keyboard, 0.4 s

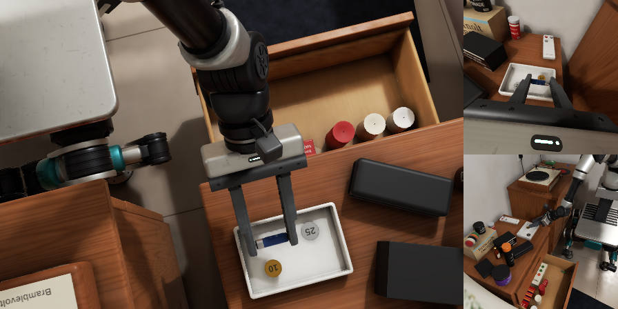R 59 775 1, 21 62 -76, -97 1 -26, 49. Camera 1376, 0 99 16, 100 0 0

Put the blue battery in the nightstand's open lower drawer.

> r9 w1 x9
